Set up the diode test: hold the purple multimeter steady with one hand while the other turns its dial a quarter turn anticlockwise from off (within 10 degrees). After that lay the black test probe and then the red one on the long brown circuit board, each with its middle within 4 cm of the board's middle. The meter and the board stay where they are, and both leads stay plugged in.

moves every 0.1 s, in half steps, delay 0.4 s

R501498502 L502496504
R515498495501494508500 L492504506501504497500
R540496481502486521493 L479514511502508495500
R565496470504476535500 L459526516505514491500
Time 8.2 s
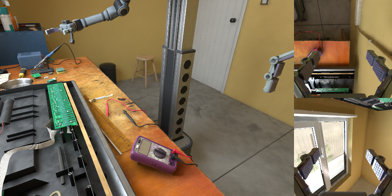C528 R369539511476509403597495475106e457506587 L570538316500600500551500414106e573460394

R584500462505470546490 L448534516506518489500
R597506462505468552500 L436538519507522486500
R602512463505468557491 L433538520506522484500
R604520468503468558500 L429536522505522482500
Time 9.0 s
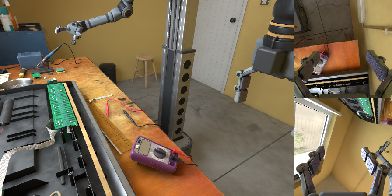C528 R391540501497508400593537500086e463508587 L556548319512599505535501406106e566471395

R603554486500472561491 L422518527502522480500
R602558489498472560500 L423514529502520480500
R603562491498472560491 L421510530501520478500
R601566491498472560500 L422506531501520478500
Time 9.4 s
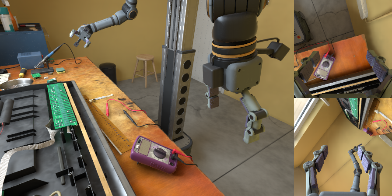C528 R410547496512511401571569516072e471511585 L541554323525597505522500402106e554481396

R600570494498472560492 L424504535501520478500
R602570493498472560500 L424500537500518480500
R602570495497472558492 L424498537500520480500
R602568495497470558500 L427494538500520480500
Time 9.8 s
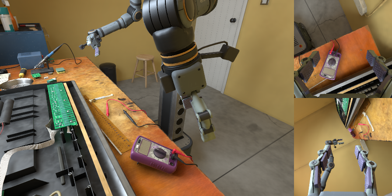C528 R431560493524518405531592525058e483514581 L525557328540592502506499400106e538489399

R603566497494470557491 L427494538498518481500
R601562496493468555500 L434492539498516481500
R599558497493468553491 L440490537497516484500
R588548497493468549500 L447488534498514486500
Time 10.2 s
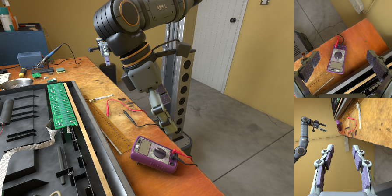C528 R450573492532526409490597524045e493516576 L510557335551586496493499400106e525493404

R575540498492472543492 L454490529499512487500
R560530498494476535500 L463492525500510489500
R548524499495480528500 L468492522499510492500
R532514499495486519500 L477492518498506494500
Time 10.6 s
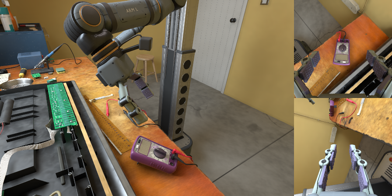C528 R468584491539534415453587513031e502516571 L498556341560580489483499401106e516495409

hold
L500496504499500498500
R502500504
hold
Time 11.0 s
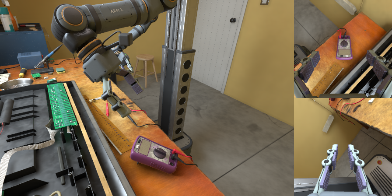C528 R477589490543539419436577502024e507515568 L492555345563576485477500403106e510495412

hold
hold
hold
R500498504501500502500 L502494506
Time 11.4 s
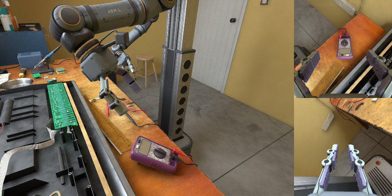C528 R478589490544539419435576501024e507515568 L492555345564575485477500403106e509495412

hold
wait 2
R501498502
hold
hold
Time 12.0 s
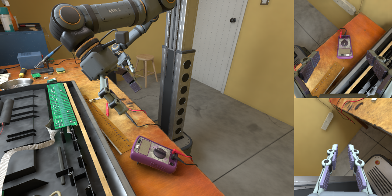C528 R478589490543540419435576502024e507515568 L492554345564575485477500403106e510495412

R501506502e497510499 L502506504e498508501
R501520502e497524499 L502520504e498522501
R501538502e497540499 L502536504e498538501
R501552502e494550496 L501550502e496544500
R501560502e491554495 L499558503e494546501
R501558502e494552496 L499556503e494546501
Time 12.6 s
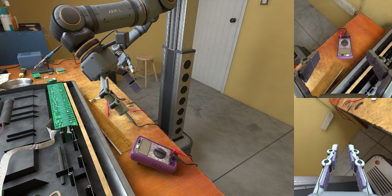C528 R478590490543540419435576502024e507515568 L492555345564575485477500403106e510495412

R501550502e497550499 L499548503e498548501
R501546502e499550498 L502544504e500548500
R501546502e497548499 L503544503e500548500
R501544502e497548499 L503544501e500546500
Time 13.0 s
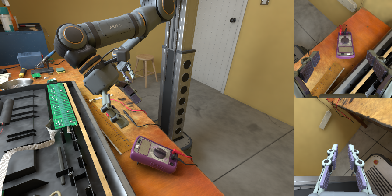C528 R478602490544539419435576502024e506526567 L492567345564575485477500403106e509505412

R501546502e498548501 L501544502e497546499
R501540502e503548501 L499538503e500548500
R501530502e506540504 L502526504e504546500
L501512502
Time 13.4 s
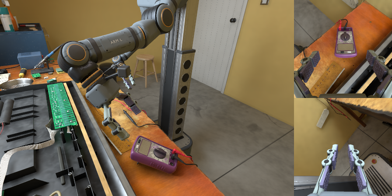C528 R478611490543539419435576502024e506535567 L492576346564575485477500403106e510514412

hold
hold
L502498504
hold
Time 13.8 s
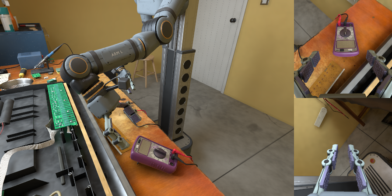C528 R478617490543540419435576502024e507542568 L492582345564575485477500403106e510523412

hold
L513520494500500504500
L522542486501500506492
L532556484501500506500
L531554487502500504486
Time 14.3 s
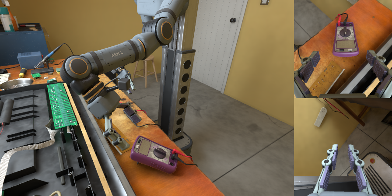C528 R478617490543540419435576502024e507542568 L492582345564575485477500403106e510522412

L525544493
L520530496
L511516500
hold
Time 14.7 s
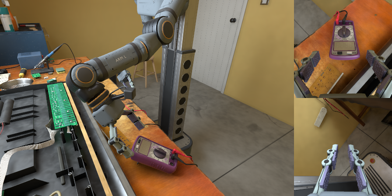C528 R478617490543540419435576502024e507542568 L496589343562577485477500403099e510521411

L501498502
L501496502498502501460
L502496504498502501460
L502498504500500500460
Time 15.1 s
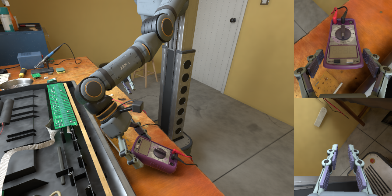C528 R478617490543540419435576502024e507542568 L499595342562577486477500403092e510519410

hold
L501496502500500500460
L501496502500500500460
L501496502500500500490
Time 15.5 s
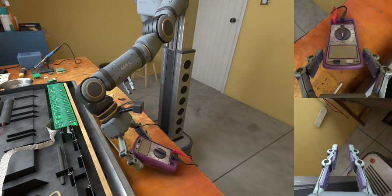C528 R478617490543540419435576502024e507542568 L499595342561578485476500403089e510520410

L502496504500500500490
L502496504498500501490
hold
hold
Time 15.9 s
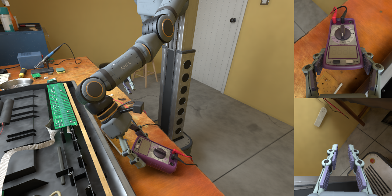C528 R478617490543540419435576502024e507542568 L499595342561578485477500403075e510519410

hold
hold
hold
R501496502 L501494502
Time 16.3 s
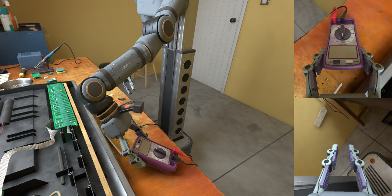C528 R478617490543540419435576502024e507542568 L499595342561578485477499403075e511520410

R501486502e497490499 L501486502e495484498
R502474504e497476499 L501472502e495470498
R501460502e497460499 L502456504e497458499
R502448504e500454500 L502442504e503456501
R501440502e503450503 L502434506e507458501
R501440502e503450501 L502436504e504456500
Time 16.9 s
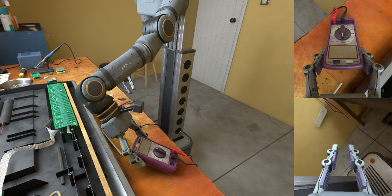C528 R478614490543540419435576502024e507540568 L499594341561578485477500403075e510518410

R499446503e498452501 L502442504e500452500
R499450503e497454499 L502446504e496448500
R499452503e497452499 L502448504e496448500
R501450502e497452499 L500448504e496448500
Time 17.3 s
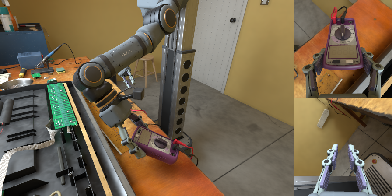C528 R478604490543540419434575502024e508531569 L499583342561578485477499403075e512511410

R501450502e497452499 L502448504e496448500
R501450502e497452499 L502448504e496448500
R501450502e497452499 L502446504e497448499
R501450502e497452499 L502446504e496448500
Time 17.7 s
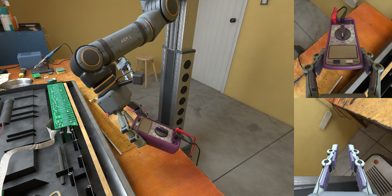C528 R478595490543540419435576502024e508522569 L499574342561578485477500403075e512502410

R502450504e497452499 L502446504e496448500
R502452504e497452499 L502448504e496448500
R502454504e495454498 L500450504e493446499
R501462502e491456495 L500458504e486440497
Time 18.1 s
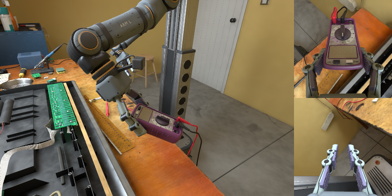C528 R478587490543540419435576502024e508515569 L499566342561578485477499403075e512495410

R501474502e491468495 L500470504e486452497
hold
hold
hold
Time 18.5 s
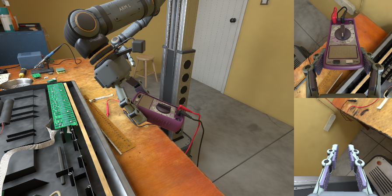C528 R478577490543540419435576502024e508503568 L499556342561578485477500403075e511483410

R502498504
hold
hold
hold
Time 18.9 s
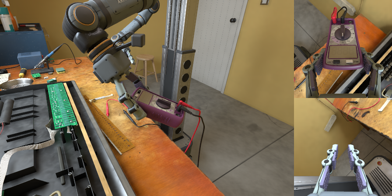C528 R478576490543540419435576502024e507501568 L499555342561578485477499403075e510480410

L502496506
L510504518497496497500
R500498500 L520514531494490496500
L529524546491482495500
R500498500 L534532559489478494500
L539540575486472493500
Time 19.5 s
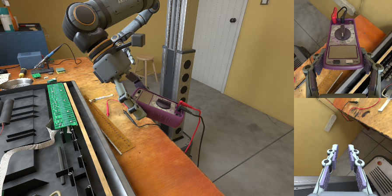C528 R478576490543540419435576502024e507501568 L499555342561578485477499403075e511481411

R498500501 L541544585483468490500
R498500501 L542546593483466490500
L539546596482464488500
R500498500 L535544600482464488500
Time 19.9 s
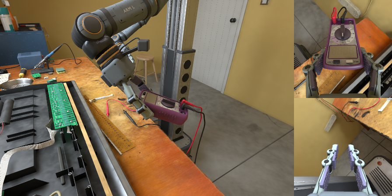C528 R478576490543540419435576502024e507502568 L503560349564576487486495401075e515486414

R500500500 L530540600482464488500
R497500499 L523536603483464490500
R498500501499500503500 L514534603483464490500
R497498499 L504528605482464488500
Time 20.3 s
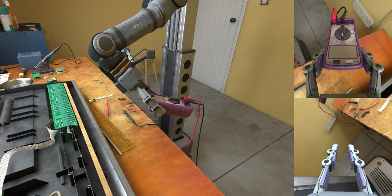C528 R478576489543540419435576502024e507502567 L512570367571570494510482402075e522495424

L493522605482464488500
R499498498 L484516605482464488500
R500500500 L476512602482464488500
R499500498 L469508599482464488500
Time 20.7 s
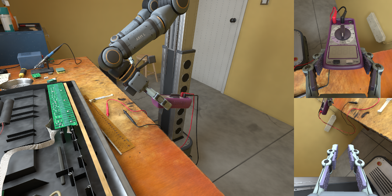C528 R477577489543540419434575502024e507502567 L515578386576565503530469410075e524499432

L464504594483462490500
R499498498 L460504589483462490500
R500500500501500502500 L458504585483464490500
R499500498 L455502583483464490500
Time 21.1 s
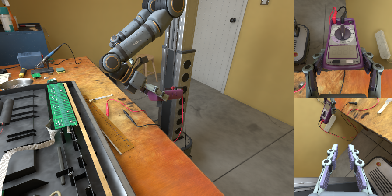C528 R477577489543540419434575502024e506502566 L512581405579560514547456424075e520501438

L455502583483464492500
L454502581483462492500
R500500500 L457504582483464490500
R499500498 L458504579483464490500
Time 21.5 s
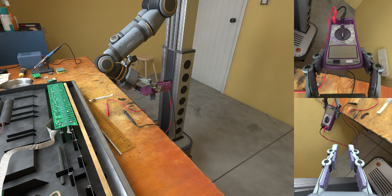C528 R477577488543540419434575502024e506502566 L505583420578557524559445440075e515500441

L462504578485466491500
L466502572486468493500
R502500499 L471502569487472495500
R502500499499500503500 L477502562489476494500
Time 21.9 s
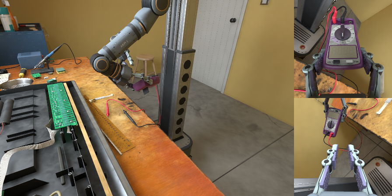C528 R476577488543540419433574502024e506502566 L497584435575556536567436462075e508498444

R501498497 L480502559491478495500
L483502551493480494500
R499500498 L485502541494484496500
L493500525
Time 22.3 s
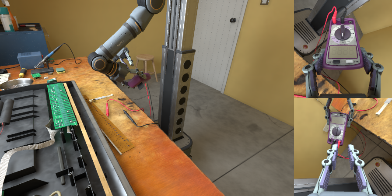C528 R476577487543540419433574502024e506502565 L489585448569557545569429483075e505497447

L498498510
L502496504500498500500
L503496501
hold
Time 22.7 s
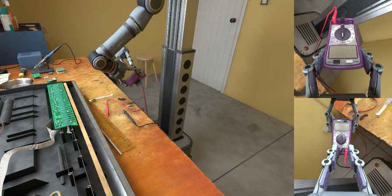C528 R476577487542540419432574501024e506502565 L486586458565557550567426496075e504497450

hold
hold
L502498499
R502498499 L504498498
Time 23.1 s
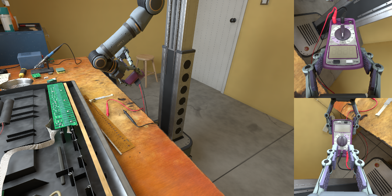C528 R476577487542540419432574501024e506503565 L485586460564557551567426498075e504497451

hold
hold
R503498501
hold
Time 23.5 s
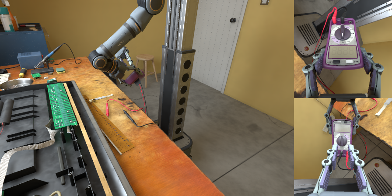C528 R476577487542540419432574502024e506503565 L485586460564557551567426498075e504497451

hold
hold
R512506486
R519512474
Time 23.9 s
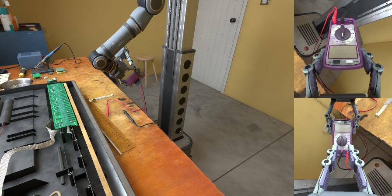C528 R476577487542540419432574502024e506503565 L486586459564557551567426498075e504497451

R524516466499502498500
R524514466
R521514469
R517512473502500499495
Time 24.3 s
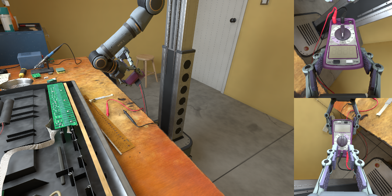C528 R477579484542540419433574501024e506503563 L486586459564557551567426498075e504497451

R511508480
R507506486
R506502493
hold
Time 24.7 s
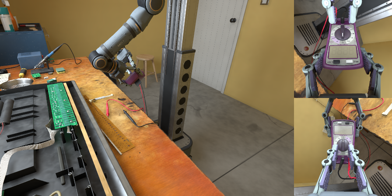C528 R481582478542540418433575502024e507503557 L486586459564557551567426498075e504497451

hold
R501498502501500502481
hold
hold
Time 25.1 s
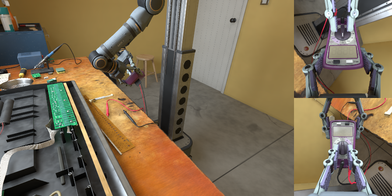C528 R482582476542540419433575502019e507503555 L486586459564557551567426498075e504497451

hold
hold
hold
R501500502490492507500
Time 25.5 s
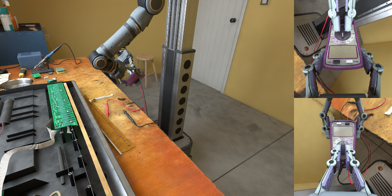C528 R482582476542541419433574503008e507503556 L486586459564557551567426498075e504497451

R499502503482484514500
R499502503476478519500
R496500502475476522500
R498500501475476524500 L500496500502502499500
R498500501474476524500
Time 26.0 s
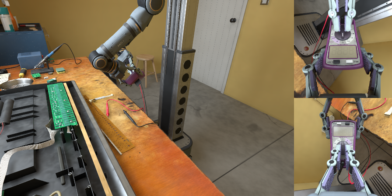C528 R482582476543540419432573501008e506503555 L486586459564557551567426498075e504497451

R498500501474476524500
R498500501474476524500 L503496501
R498500501475476524500
R499500503475476524500
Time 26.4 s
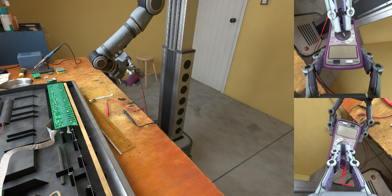C528 R482583476551532420424560476008e497505553 L485586459564557551567426498075e503497451

R498500501475476524500
R498500501474476524500
R498500501474476524500
R498500501474476524500
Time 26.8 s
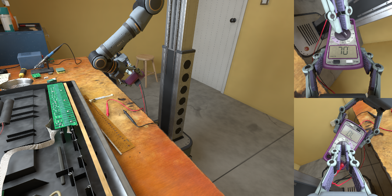C528 R481583476559526424422543454008e490506549 L485586459564557551567426498075e504497451

R498500501474476524500
R500500500474476524500
R500498500475476524500
R500498500475476524500
